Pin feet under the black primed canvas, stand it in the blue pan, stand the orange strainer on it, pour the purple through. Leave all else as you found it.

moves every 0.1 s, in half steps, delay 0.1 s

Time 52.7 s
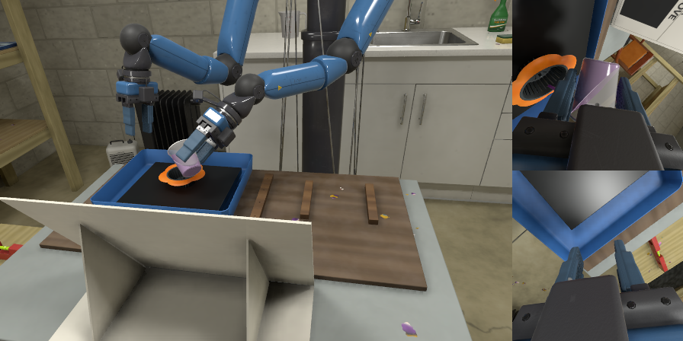C530 R416595470487597481442477422043e473571534 L453598431435554446486422439054e557560508

L500500500482500489500
L498500502482500489500
L498502502482500489500
L500502502480500489500
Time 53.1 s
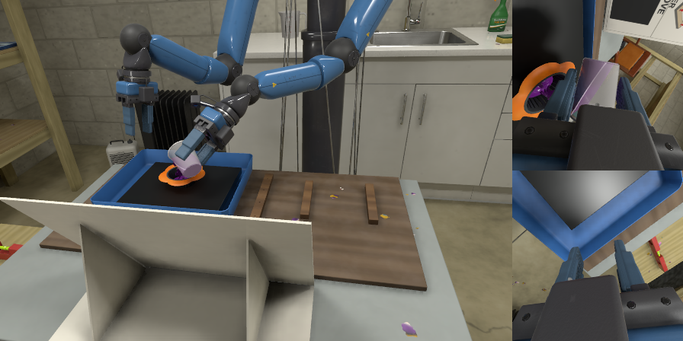C530 R416595470487597481442477422043e473571534 L453599431440551438479416451053e556560510

L498502504479500487500
L498502506477500487500
L498496504475500485500
L496490504473500485500
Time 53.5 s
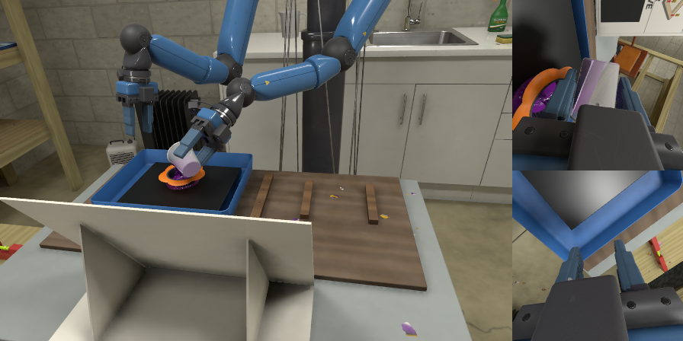C530 R416595470487597481442477422043e473571534 L452599432445545429468411468053e554560512

L496486506471498483500
L498486508471498481500
L496486508469500481500
L494488508469500481500
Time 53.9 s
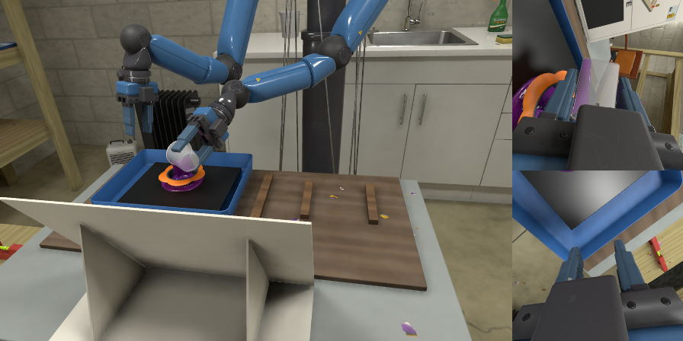C530 R416595470487597481442477422043e473571534 L452596433451536421458411486053e551559514

L496488508469500481500
L496486510469500481500
L494488512473500483500
L494486510477500487500
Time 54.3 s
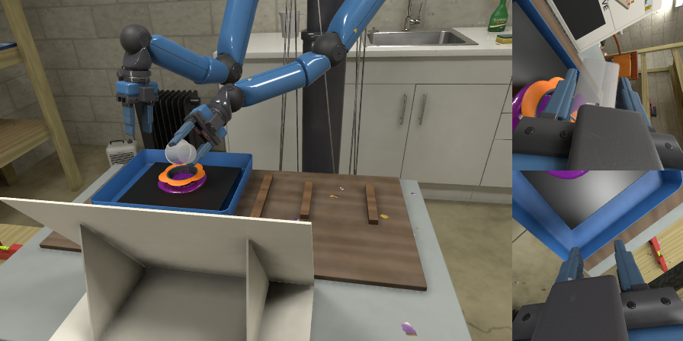C530 R416595470487597481442477422043e473571534 L451594435455524414445417506053e548557516

L496490508482500491500
L498496504488500492500
L500498502494500496500
hold
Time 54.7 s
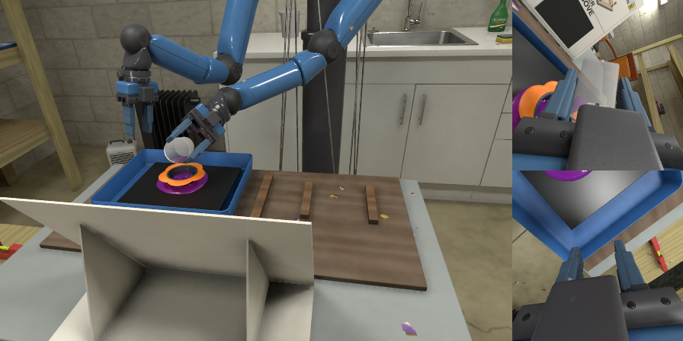C530 R416595470487597481442477422043e473571534 L450592437456516412439422516053e546555516

L500500500
hold
hold
hold
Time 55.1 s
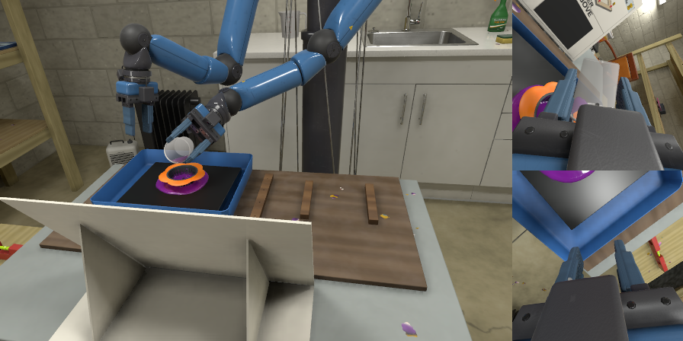C530 R416595470487597481442477422043e473571534 L450592437456516412439422516053e546555516

hold
hold
hold
hold
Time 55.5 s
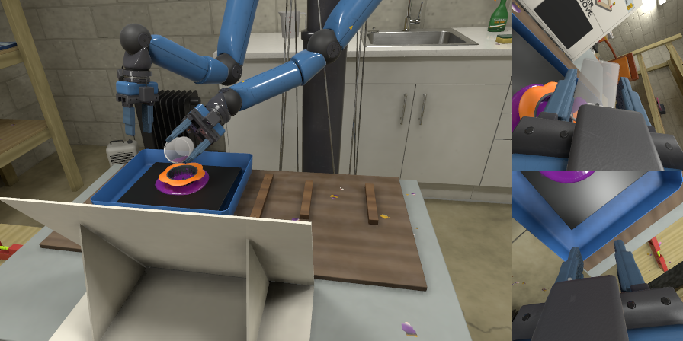C530 R416595470487597481442477422043e473571534 L450592437456516412439422516053e546555516

hold
hold
hold
hold
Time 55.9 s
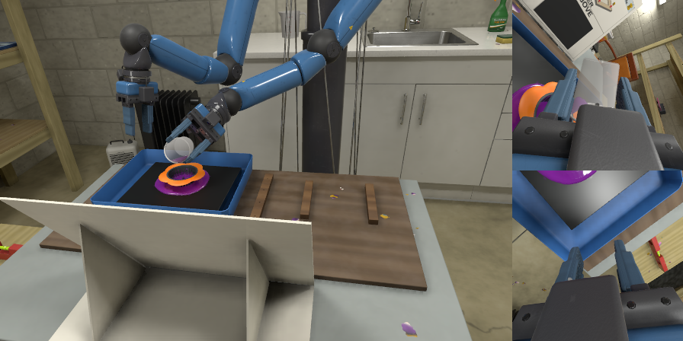C530 R416595470487597481442477422043e473571534 L450592437456516412439422516053e546555516

hold
hold
hold
L504502496510500506500
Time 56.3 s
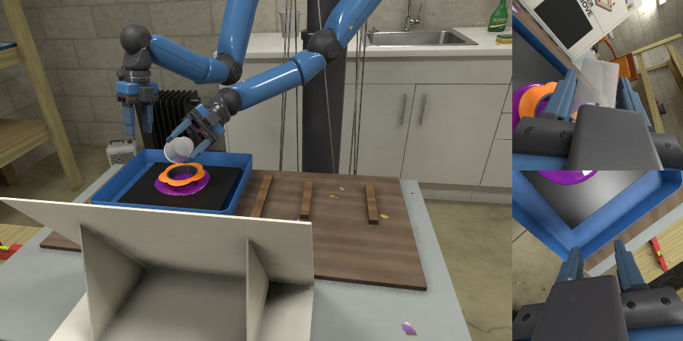C530 R416595470487597481442477422043e473571534 L450592437456516412439422516053e546555516

L506504490520500511500
L509510486533500521500
L511516486545500528500
L511520486555500534500
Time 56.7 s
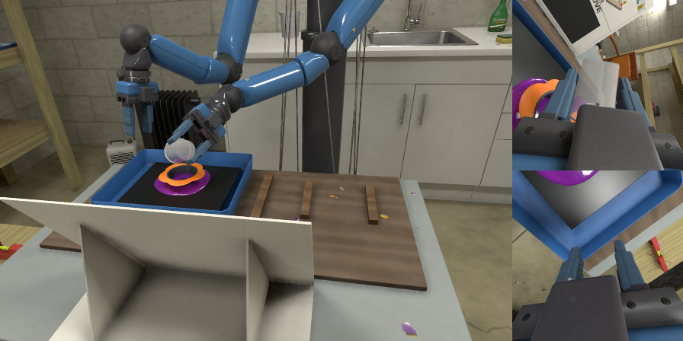C530 R416595470487597481442477422043e473571534 L451595434453530417452412495053e550558515

L509520486560500536500
L508512488560500536500
L506500492560500536500
L502494496562500538500
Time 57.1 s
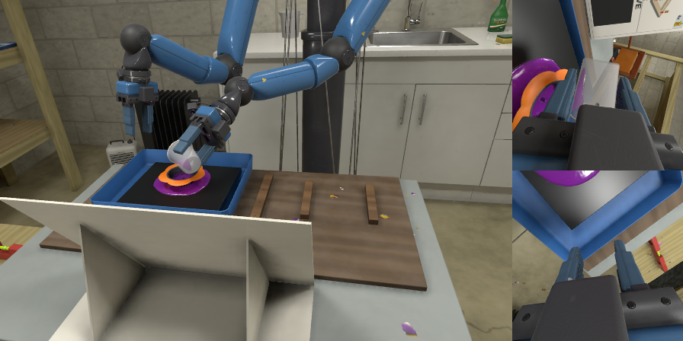C530 R416595470487597481442477422043e473571534 L453597431443548433474412460053e556560510

L500496500566502541500
L504496502566500541500
L514496499564496539500
L528496493558492536500
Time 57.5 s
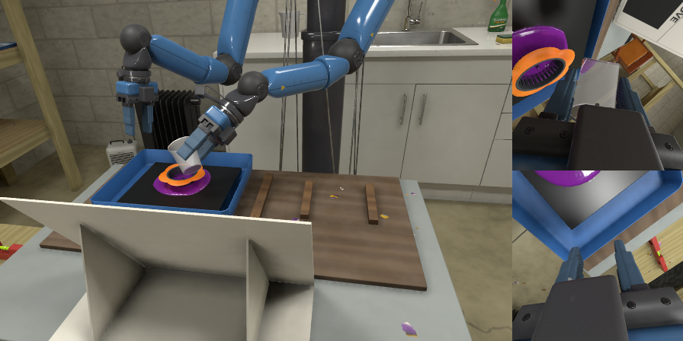C530 R416595470487597481442477422043e473571534 L454596431427555458498438422053e561561504

L545494486551488534500
L561494477545484532500
L577494467539482530500
L588496458533478529500
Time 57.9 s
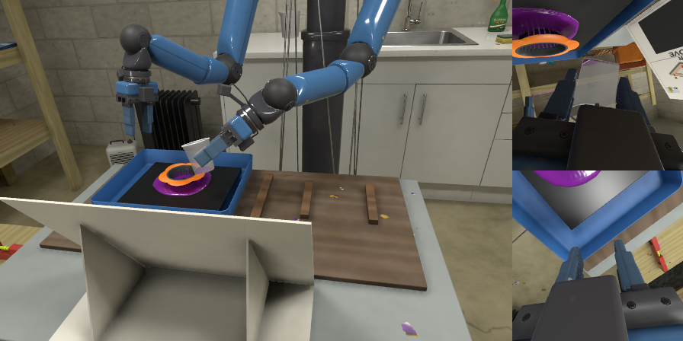C530 R416595470487597481442477422043e473571534 L466595427418548470519473406053e570565503

L592496452527476525500
L594496448519476519500
L596498442513476515500
L598500440508474510500
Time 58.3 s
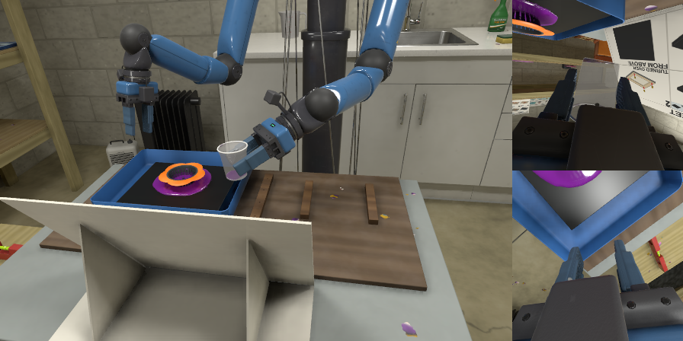C530 R416595470487597481442477422043e473571534 L489594414416539461541497409053e581569504

L600504444502474504500
L602506446500474500500
L604508448500474500500
L606514450500476500500
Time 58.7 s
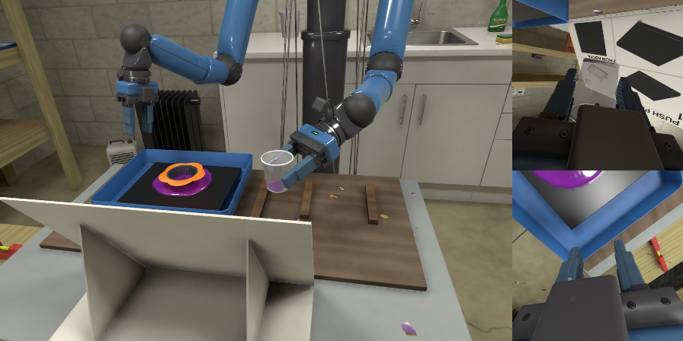C530 R416595470487597481442477422043e473571534 L509595403424538448556500417053e589572506

L606520452500476498500
L604528454500474498500
L600538452500474500500
L588548454498478500500
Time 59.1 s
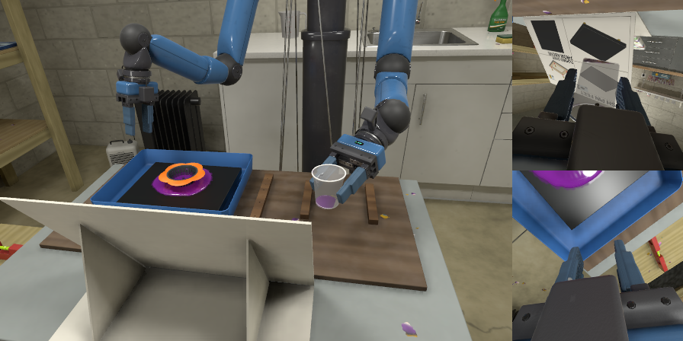C530 R416595470487597481442477422043e473571534 L533601392435538435571500429053e594573507

L574556461498482500500
L559562474500484500500
L539562486500490498500
L520554495500494498500
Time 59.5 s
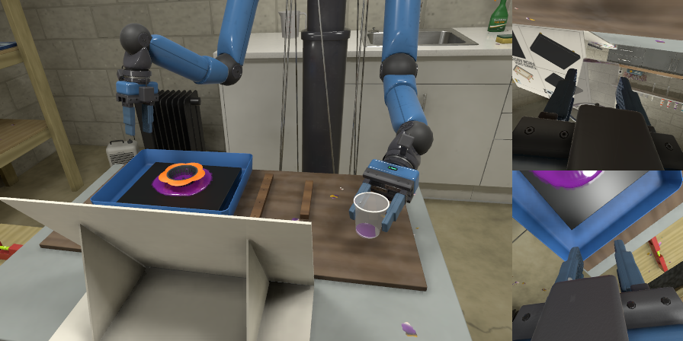C530 R416595470487597481442477422043e473571534 L548613384444538426579499439053e596572503

L508540498
L502526502
L500512502
L500504500500500500515
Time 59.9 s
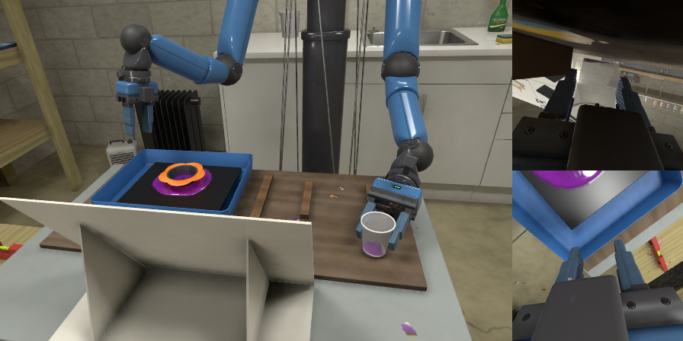C530 R416595470487597481442477422043e473571534 L550621384445538425580499440053e596571502

L500502500
hold
hold
hold
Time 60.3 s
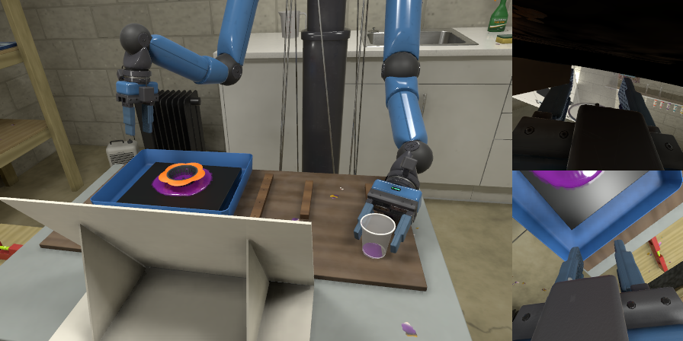C530 R416595470487597481442477422043e473571534 L550622384445538425580499440068e596571501

hold
L511492514
L521484527
L528482537
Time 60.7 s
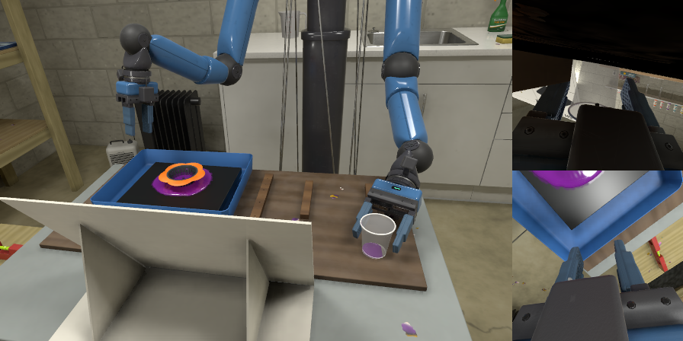C530 R416595470487597481442477422043e473571534 L552621386445538425580499440068e597573506

L530476539
L528470537
L523464533
L521450531
